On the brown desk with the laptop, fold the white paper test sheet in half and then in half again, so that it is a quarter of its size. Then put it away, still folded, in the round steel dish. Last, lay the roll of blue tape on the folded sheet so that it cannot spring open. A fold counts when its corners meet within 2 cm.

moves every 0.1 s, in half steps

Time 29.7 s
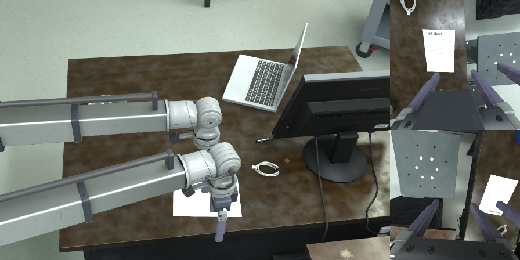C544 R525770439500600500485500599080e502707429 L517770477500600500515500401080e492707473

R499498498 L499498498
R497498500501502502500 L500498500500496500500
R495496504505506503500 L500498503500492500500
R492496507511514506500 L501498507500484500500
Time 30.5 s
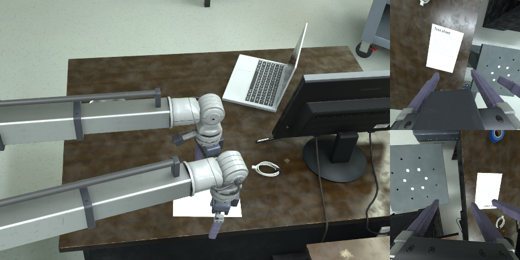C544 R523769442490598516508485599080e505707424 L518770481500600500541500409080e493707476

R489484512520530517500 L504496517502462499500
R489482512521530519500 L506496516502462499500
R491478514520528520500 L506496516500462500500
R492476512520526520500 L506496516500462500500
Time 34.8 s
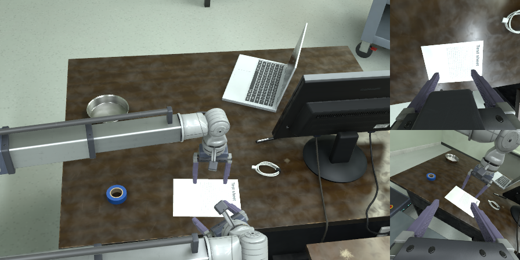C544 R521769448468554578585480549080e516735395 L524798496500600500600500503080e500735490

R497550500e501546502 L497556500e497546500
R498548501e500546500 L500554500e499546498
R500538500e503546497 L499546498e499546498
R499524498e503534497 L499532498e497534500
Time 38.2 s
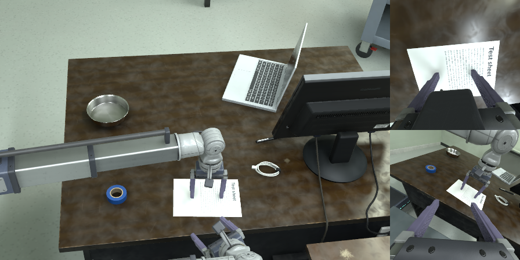C544 R521785447468551579586481547080e517753394 L523815497500600500600500503080e499753491

R505486496505504509500 L500500500500500500490
R505486496505504509500
R505484496505504509500 L500500500500500500490
R504484499505504509500 L500500500500500500490
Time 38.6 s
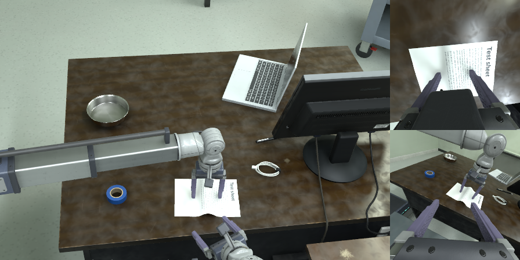C544 R522782447467547582588485544080e518753392 L523815497500600500600500503071e499753491

R503490500 L500500500500500500490
L500500500500500500490
L500500500500500500490
hold
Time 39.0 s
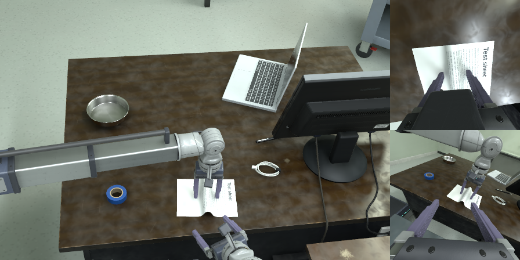C544 R522781447467545583589486544080e518753391 L523815497500600500600500503056e499753491

L500500500500500500497
hold
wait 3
R503500500
hold
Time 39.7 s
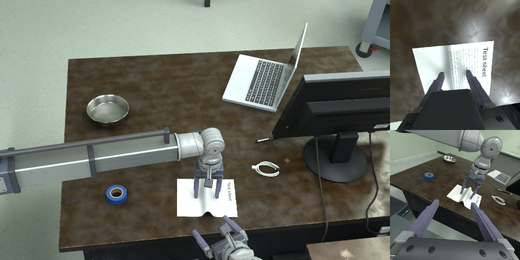C544 R522781447467546583589486544080e518753391 L523815497500600500600500503054e499753491

hold
hold
R502488499505504506500 L501500502500500500490
R503476495508506512500 L501500502500500500490
R503472492510506515500 L500500500500500500490
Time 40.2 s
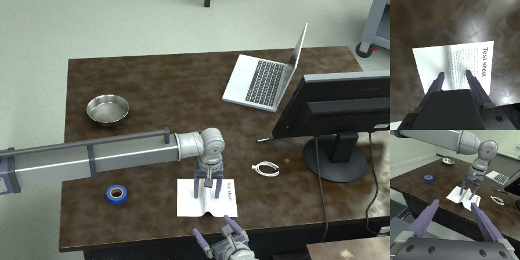C544 R523779446467542585590488541080e519753390 L523815497500600500600500503054e499753491

R503470492510506515500
R505470490510506515500 L500500500500500500490
R505470488510506515500 L501500502500500500490
R504470489510506515500 L501500502500500500490
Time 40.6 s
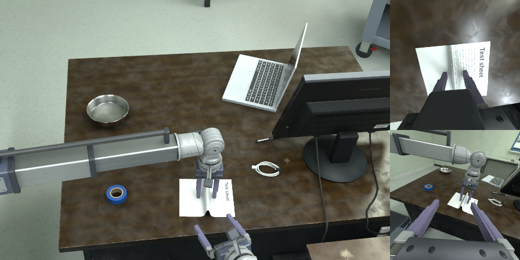C544 R523773444467533589593495537080e519753386 L523815497500600500600500503037e499753491

R502470490510504515500 L501500502500500500490
R503480495506502510500 L500500500500500500490
R503492497 L500500500500500500490
hold
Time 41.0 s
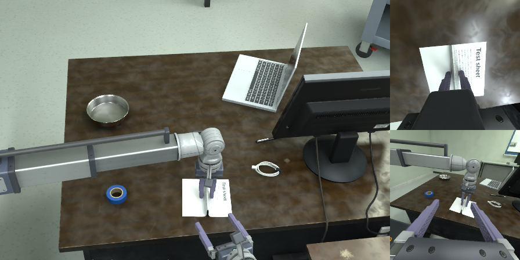C544 R524769442466526591594500535080e520753383 L523815497500600500600500503019e499753491

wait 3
R500498500
R500494500 L503496500
R501492502 L503492500
L500492500
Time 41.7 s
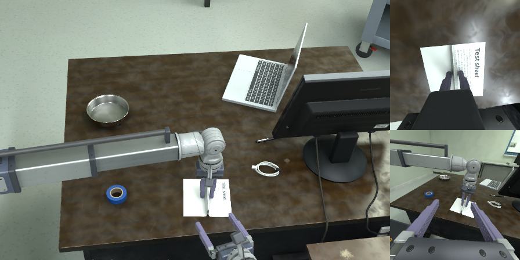C544 R524769442466526591594500535080e520752383 L523815497500600500600500503018e499752491

R497494500
hold
hold
L499496498500500500482
hold
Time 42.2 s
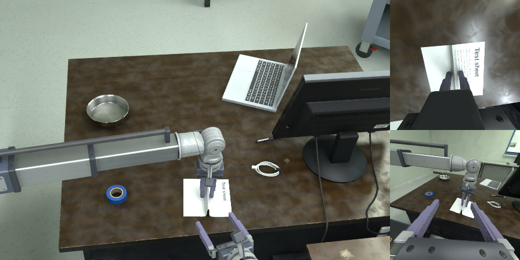C544 R524769442466526591594500535080e520752383 L523815497500600500600500503018e499752491

hold
hold
hold
hold
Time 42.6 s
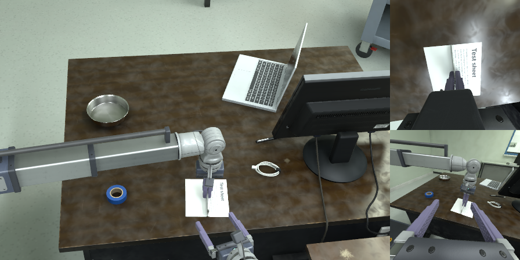C544 R524769442466526591594500535080e520752383 L523815497500600500600500503002e499752491

hold
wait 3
R499492498 L498492501
R499478498e500482500 L498478501e500482500
R497460500e500466500 L498460501e499466498
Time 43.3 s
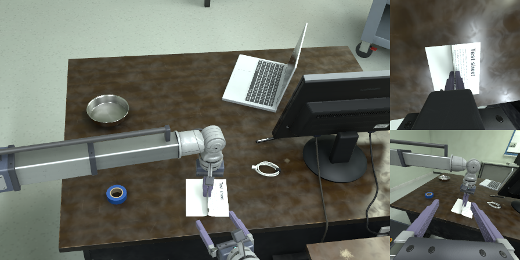C544 R524766442466526591594500535080e520751383 L523812497500600500600500503002e499751491

R497444500e500454500 L499446498e499454498
R498438501e502452499 L499438498e499452498
R500438500e502454499 L499436498e499454498
R499444498e500454500 L497440500e499454498
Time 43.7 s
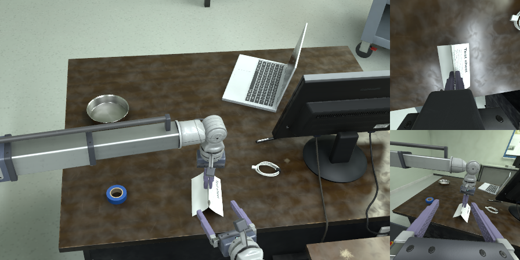C544 R524755443466524591594500535080e520741383 L523802497500600500600500503002e499741491

R497456500e498454501 L497450500e499454498
R497474500e498470501 L500468500e499470498
L500486500
hold
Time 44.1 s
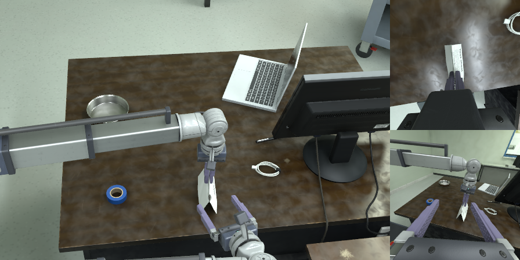C544 R524751443466526591594500535080e520734383 L523797497500600500600500503002e499734491

hold
L497498500
hold
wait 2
L496498495499504498500
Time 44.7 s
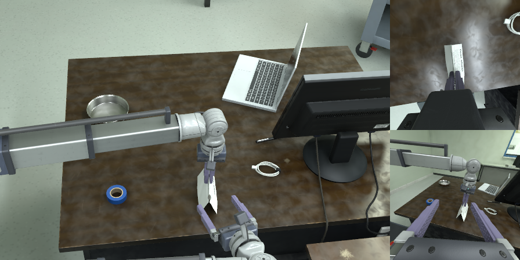C544 R524751443466526591594500535080e520734383 L523797497500600500600500502002e499734491

L495498491493510498500
L491496484486516496500
L490496479482522494500
L488494474479528491500
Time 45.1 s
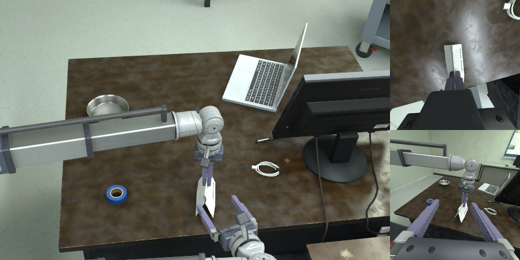C544 R524751443466526591594500535080e520734383 L522797494502599490599497490002e496734493

L488490474478530490500
L486488475478530487500
L488486474478530487500
L488484474480528486500
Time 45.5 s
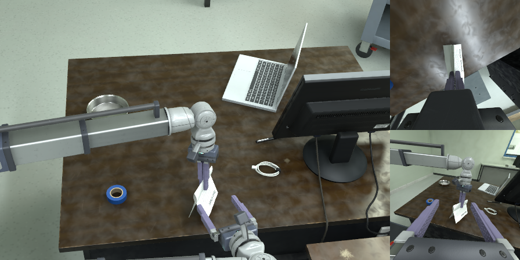C544 R524751443466526591594500535080e520734383 L519795488507596474594485470002e491734497

L489482475478528484500
L489480475479528481500
L489478475480528480500
L489476475480528480500
